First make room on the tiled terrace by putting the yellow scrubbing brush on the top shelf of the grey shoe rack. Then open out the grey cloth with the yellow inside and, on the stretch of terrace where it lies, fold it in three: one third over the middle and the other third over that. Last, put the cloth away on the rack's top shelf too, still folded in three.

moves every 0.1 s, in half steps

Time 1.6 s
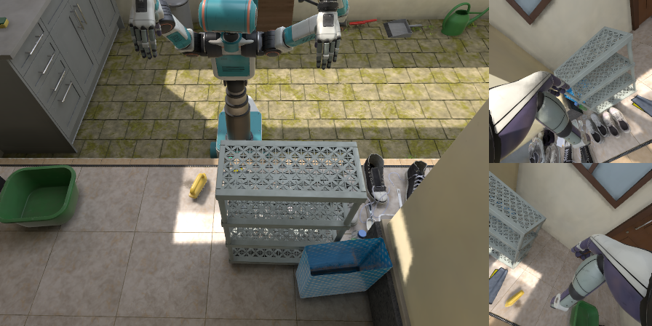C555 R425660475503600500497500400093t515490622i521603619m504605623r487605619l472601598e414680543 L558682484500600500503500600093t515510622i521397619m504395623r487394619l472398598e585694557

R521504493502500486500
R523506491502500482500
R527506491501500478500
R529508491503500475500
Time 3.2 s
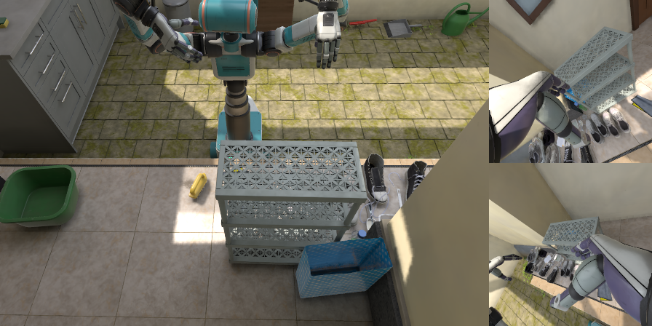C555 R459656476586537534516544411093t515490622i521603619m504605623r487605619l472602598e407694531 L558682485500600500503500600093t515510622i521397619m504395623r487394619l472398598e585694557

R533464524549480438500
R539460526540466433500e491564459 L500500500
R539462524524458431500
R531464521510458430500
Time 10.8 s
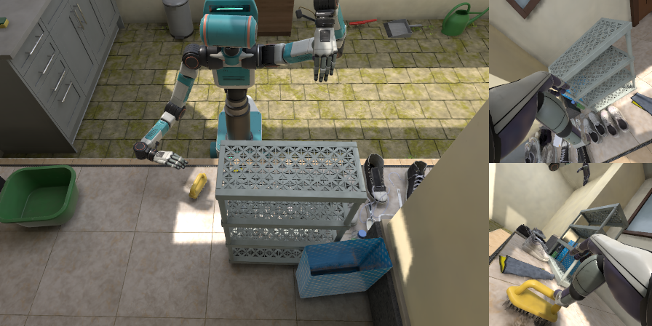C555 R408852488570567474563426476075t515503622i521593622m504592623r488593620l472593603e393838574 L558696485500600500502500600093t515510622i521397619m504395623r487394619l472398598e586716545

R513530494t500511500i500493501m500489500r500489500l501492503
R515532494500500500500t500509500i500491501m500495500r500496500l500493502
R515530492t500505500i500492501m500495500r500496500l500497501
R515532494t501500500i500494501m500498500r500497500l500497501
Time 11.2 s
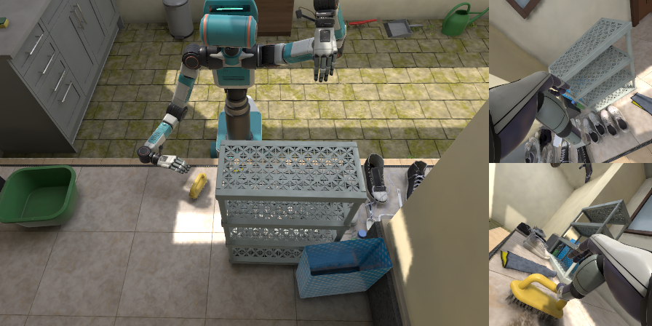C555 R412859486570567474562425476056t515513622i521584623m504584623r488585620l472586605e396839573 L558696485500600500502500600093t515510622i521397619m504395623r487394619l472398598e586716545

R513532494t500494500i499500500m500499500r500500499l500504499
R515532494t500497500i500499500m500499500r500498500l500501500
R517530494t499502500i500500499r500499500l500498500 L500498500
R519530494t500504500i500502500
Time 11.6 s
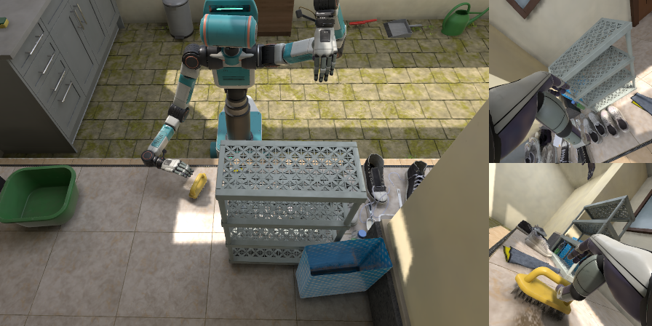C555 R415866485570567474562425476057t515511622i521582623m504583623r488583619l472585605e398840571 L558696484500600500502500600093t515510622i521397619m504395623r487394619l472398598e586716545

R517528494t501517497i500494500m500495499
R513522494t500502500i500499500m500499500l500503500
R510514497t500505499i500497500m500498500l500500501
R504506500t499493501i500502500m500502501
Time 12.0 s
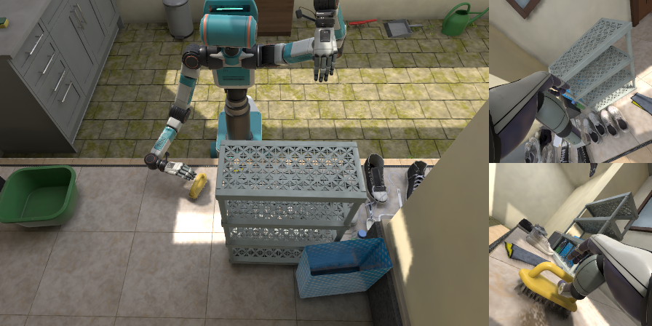C555 R418871484570567474562426476047t515518621i521580623m504580623r488583619l472585606e400840569 L558696484500600500502500600093t515510622i521397619m504395623r487394619l472398598e586716545

R500502500m500502500
R500500500
hold
hold
R504502500
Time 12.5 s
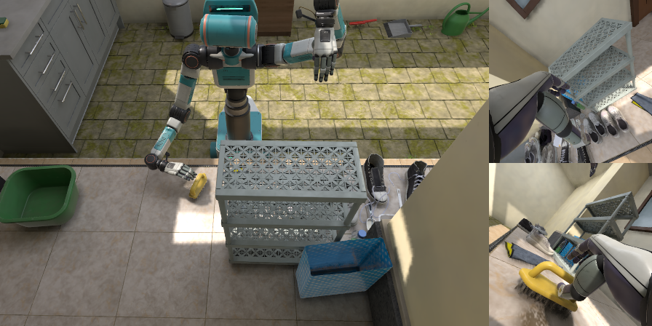C555 R418871484570567474563426476054t515513622i521581623m504582623r488583619l472584606e400840569 L558696484500600500502500600093t515510622i521397619m504395623r487394619l472398598e586716545

R510506497
R515514494
R521518491
R523518491
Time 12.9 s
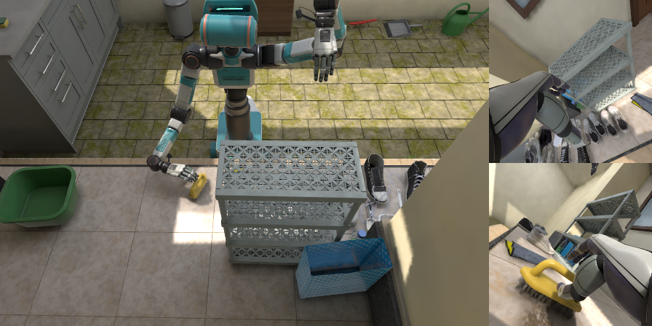C555 R421874483570567474562426476054t515513622i521581623m504582623r488583619l472584606e402840568 L558696484500600500502500600093t515510622i521397619m504395623r487394619l472398598e586716545

R519518494
R516514496
R510508497
R506504499
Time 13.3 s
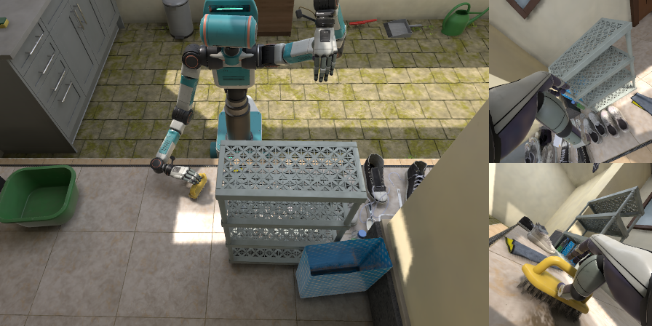C555 R425877482570567474562426476054t515513622i521581623m504582623r488583619l472584606e404840566 L558696484500600500502500600093t515510622i521397619m504395623r487394619l472398598e586716545

hold
R500500500
hold
Rt500501500i500503500m500499500r500499500l500499500
Rt500504500i500500499m500496500r500496500l500496501
Ri500499500m500495500r500495500
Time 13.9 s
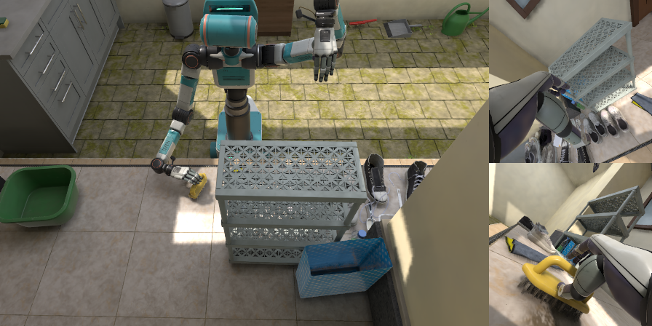C555 R425877481570567474563426476052t515515622i521583623m504581623r488582620l472582606e404840566 L558696484500600500502500600093t515510622i521397619m504395623r487394619l472398598e586716545

Rm500495500r500495500
Rt500502500i500496500m500495500r500495500l500496501
Ri500498500m500495500r500495500l500495501
Rm500495500r500495500l500495501
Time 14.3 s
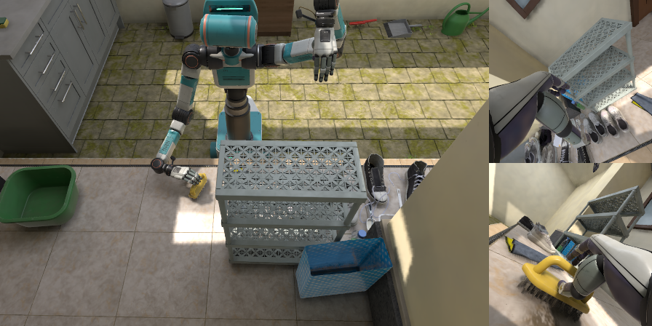C555 R425877481570567474563426476044t515518622i521579623m504574623r488575620l472577607e404840566 L558696484500600500502500600093t515510622i521397619m504395623r487394619l472398598e586716545

Rt500502500i500497500m500495500r500495500l501494500
Rt500504500i500498500m500495500r500495500
Rt500504500m500495500r500495500l500495500
Rt500505500i500497500m500500499r500495500l500494500
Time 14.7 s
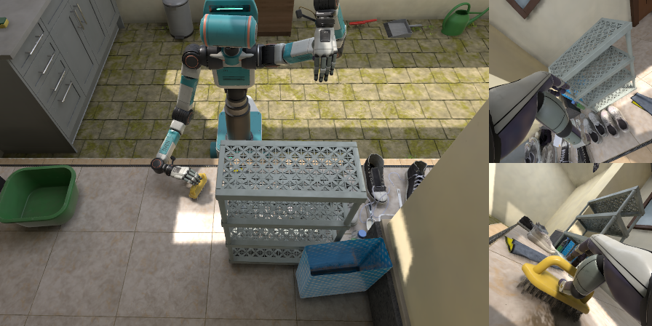C555 R425877481570567474562426476037t515521622i521577623m504570623r488569620l473570608e404840566 L558696484500600500502500600093t515510622i521397619m504395623r487394619l472398598e586716545

Rt500505500i500493500m500501500r500500499l500494500
Rt500505500i500492500r500501500l500495500
Rt500505500i500492500l500496500
Rt500505500i500492500l500496500
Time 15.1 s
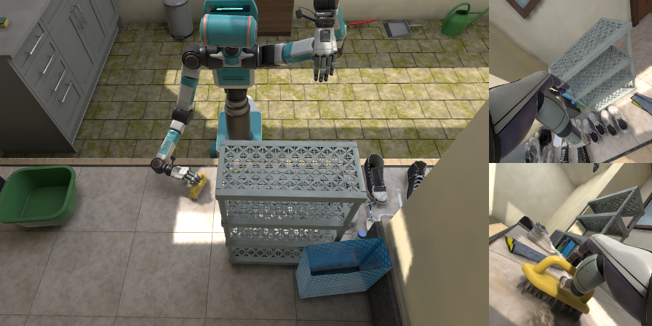C555 R425877481570567474563426476029t515527622i521570623m504571623r488570620l472564608e404840566 L558696484500600500502500600093t515510622i521397619m504395623r487394619l472398598e586716545

Rt500505500i500498500l500496500
Rt500505500l500496500
Rt500505500l500496500
Rt499505500l500501500
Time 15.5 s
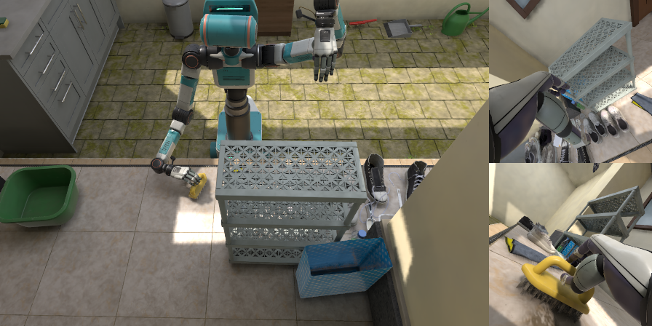C555 R425877481570567474562426476022t516533622i521569624m504571623r488570620l472559608e404840566 L558696484500600500502500600093t515510622i521397619m504395623r487394619l472398598e586716545

Rt499504500
Rt500504500
Rt500502499i500492499m500498500r500498499l500502500
Rt501508496i500488498m500496499r500497499
Rt502515493i500485497m500494498r500497499
Rt502517492i499485497
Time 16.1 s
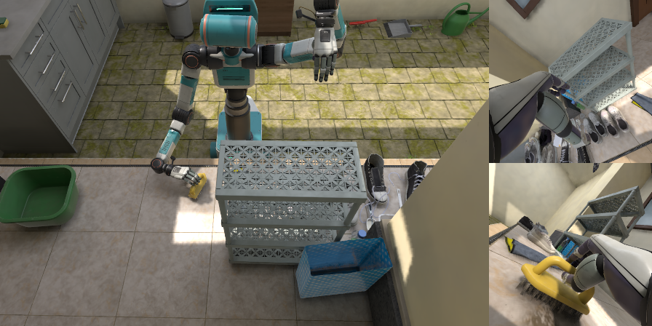C555 R425877481570567474562426476016t515536621i521567623m504568623r488568619l472562608e404840566 L558696484500600500502500600093t515510622i521397619m504395623r487394619l472398598e586716545

hold
Rt502516493
Ri500487497m500497499
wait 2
R500488500
R500474500
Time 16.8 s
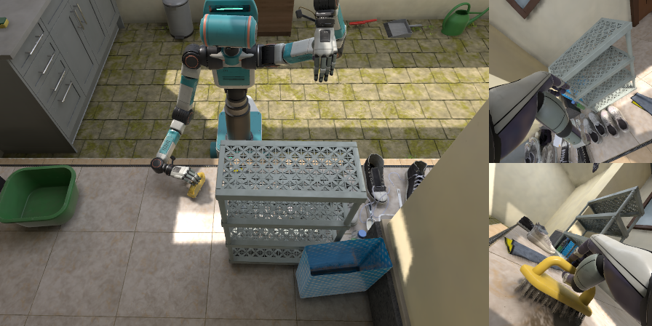C555 R425876481570567474562426476015t515537621i521566623m504567622r488568619l472562608e404841567 L558696484500600500502500600093t515510622i521397619m504395623r487394619l472398598e586716545

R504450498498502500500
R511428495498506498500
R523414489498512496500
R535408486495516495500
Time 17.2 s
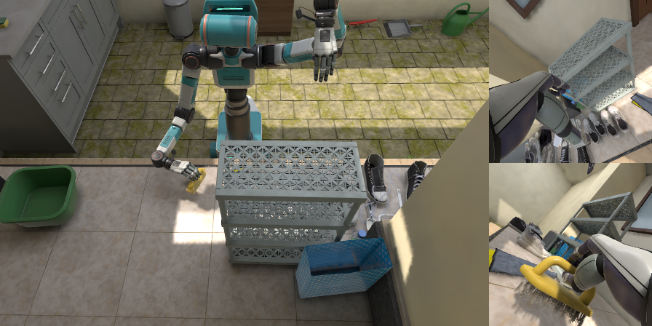C555 R428860479568566468560424473014t515537621i521566623m504567622r488568619l472562608e406842572 L558696484500600500502500600093t515510622i521397619m504395623r487394619l472398598e586716545

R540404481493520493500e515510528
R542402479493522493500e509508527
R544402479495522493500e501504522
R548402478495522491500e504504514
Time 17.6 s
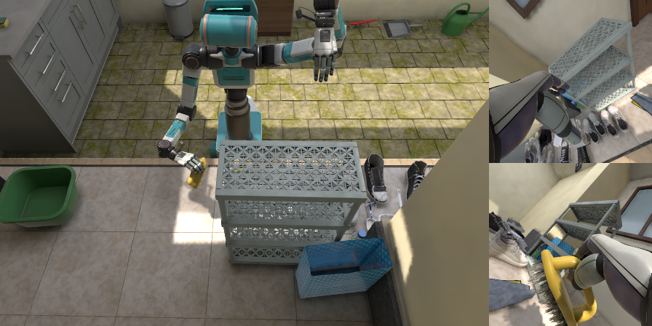C555 R438839474565561455552421467000t516547617i521557621m504565621r488567619l472563608e408844577 L558696484500600500502500600093t515510622i521397619m504395623r487394619l472398598e586716545

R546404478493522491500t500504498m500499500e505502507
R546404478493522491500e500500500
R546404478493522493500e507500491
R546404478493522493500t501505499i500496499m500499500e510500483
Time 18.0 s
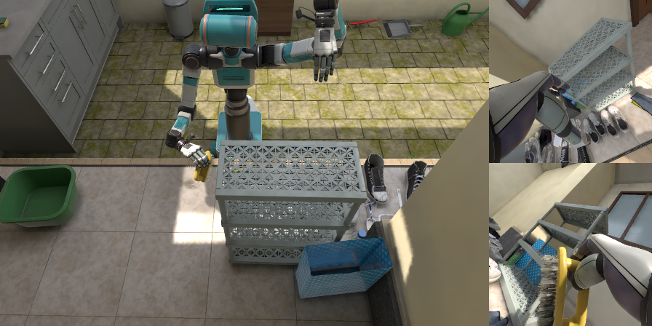C555 R448818468560555442541417463000t516547617i521557621m504565622r488567619l472563608e409844577 L558696484500600500502500600093t515510622i521397619m504395623r487394619l472398598e586716545

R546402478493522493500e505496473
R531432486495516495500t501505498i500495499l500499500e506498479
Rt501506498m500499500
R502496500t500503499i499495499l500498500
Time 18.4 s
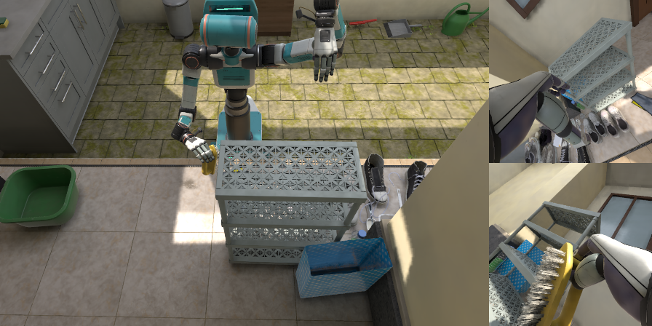C555 R453806466556552435535414462000t516547618i521557622m504563621r488567619l472562608e410844573 L558696484500600500502500600093t515510622i521397619m504395623r487394619l472398598e586716545

Rt500500501i499497499r500501500l500497500
Rt500499501l500497500
Rm500500501
R494506499
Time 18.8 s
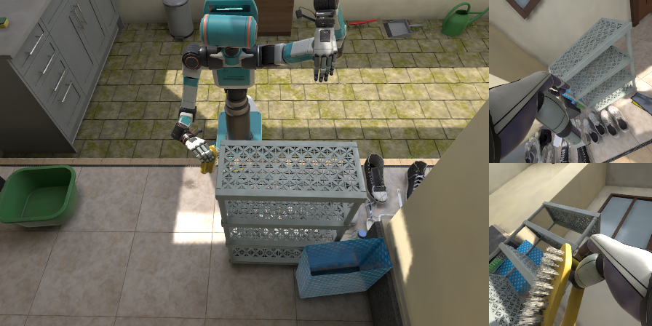C555 R453806466556551435535414462000t515545619i520556621m504563622r488568619l472559608e410844573 L558696484500600500502500600093t515510622i521397619m504395623r487394619l472398598e586716545

R486516498l500499500
R471534493t500502500m500499500
R454556489502498502500
R442572487502496502500t501504498i500497499l500499500
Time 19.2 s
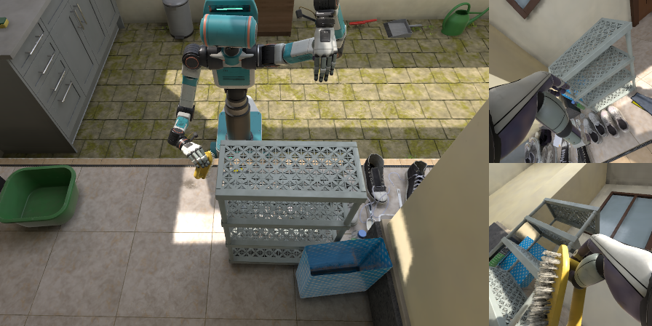C555 R445816464556552436536415462000t515545620i520556621m504562622r488568619l472558608e407843575 L558696484500600500502500600093t515510622i521397619m504395623r487394619l472398598e586716545

R436578485502496502500t501502499i500498499e489498507
R436580485504498502500t501504498i500497499
R436582485504498502500t501505498i500496499m500499499
R434582484502496502500t501507497i500495498
